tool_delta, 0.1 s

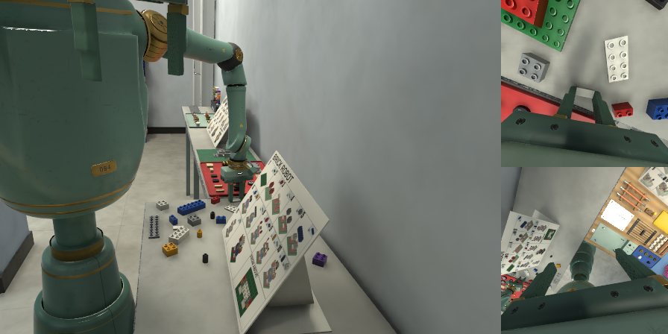R -129 39 429, 0 100 0, -56 0 -83, 110. L -22 552 1185, 0 100 0, -90 0 -44, 31. Base. Camera 567, 2 34 94, 100 -6 0

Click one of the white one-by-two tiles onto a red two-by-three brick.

R500500500 L500501492500500500489 B500500500
